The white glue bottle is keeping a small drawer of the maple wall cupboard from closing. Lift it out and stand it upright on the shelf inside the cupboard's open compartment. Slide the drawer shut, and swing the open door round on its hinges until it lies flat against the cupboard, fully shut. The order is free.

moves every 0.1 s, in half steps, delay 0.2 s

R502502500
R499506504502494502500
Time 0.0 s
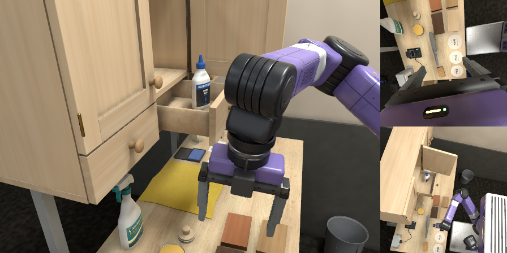C526 R518599351494599511596509475110e577543408

R494508513509486504500
R493510524513478506500
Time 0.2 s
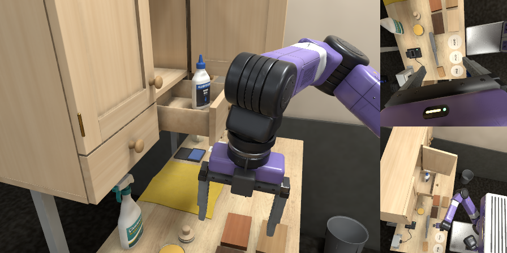C526 R518599351494599511597509476110e577543408

R492510534516472507500
R491508538518468509500
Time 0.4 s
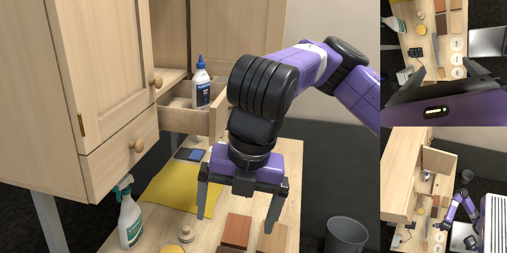C526 R517599353491598515598512483110e577543408

R489506539520468508500
R490502541520468506500e525502511
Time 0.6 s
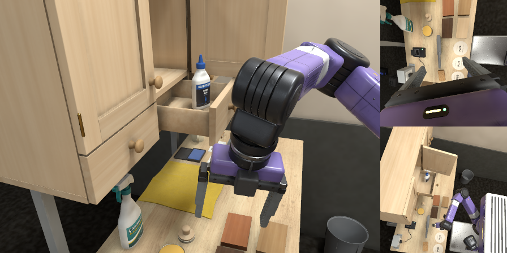C526 R516600358485597521599516498110e579545410

R491498545520468506500e534502516
R493494548520468508500e540506518
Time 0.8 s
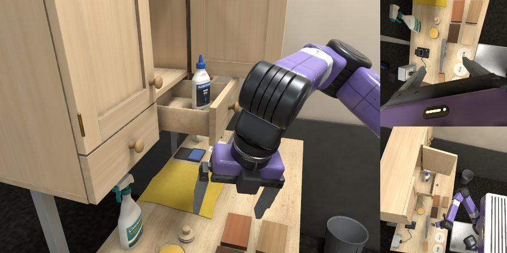C526 R515600361481595525598517508110e580546410

R496492552520468508497e547508519
R496486554520470508500
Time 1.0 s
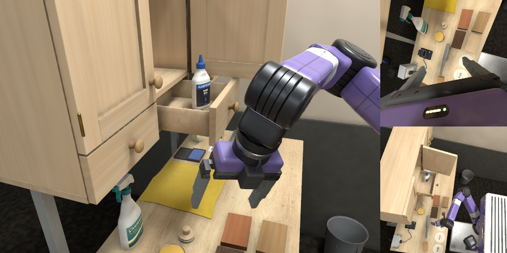C526 R514599367475593529596519522110e583546412

R497478558522470508500
R500468561522470508500
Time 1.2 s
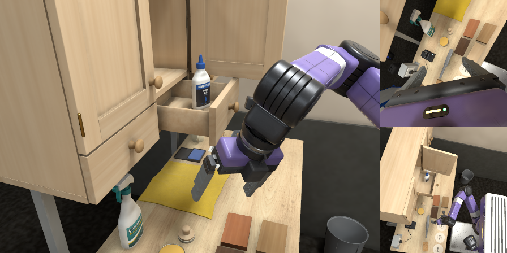C526 R513598372469589532592519535107e589547414

R501458567522472508497
R505448575524474507500e578502513
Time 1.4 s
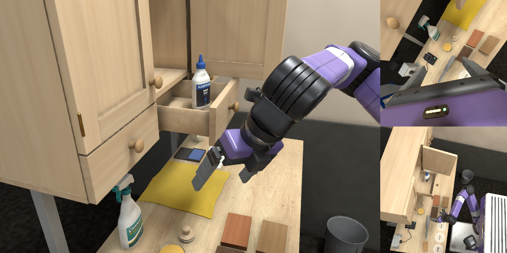C526 R513594379463586536587518547107e594548416

R507440584524476506497e579502509
R510436590524480506500e579508507
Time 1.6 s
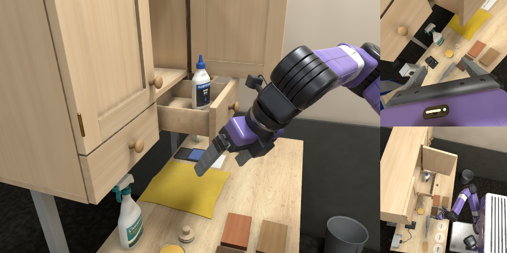C526 R513589387456582538580516557104e602549418

R510436592522484506500e572510504
R514438591519490504500e564508502
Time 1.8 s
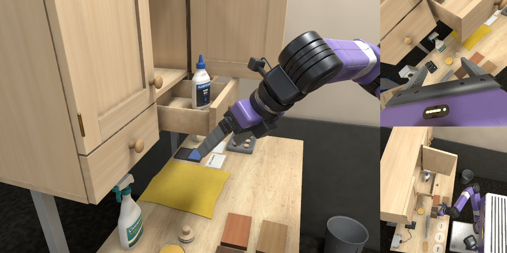C526 R514582396452577541575512565101e611549419

R518438592517494505496e557506499
R518444592515498505500e551508498
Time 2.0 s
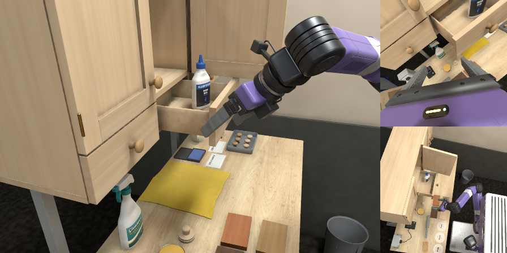C526 R516574407448573544571508570101e619550419

R517452597513502506500e542508498
R514464603514506507500e532512498
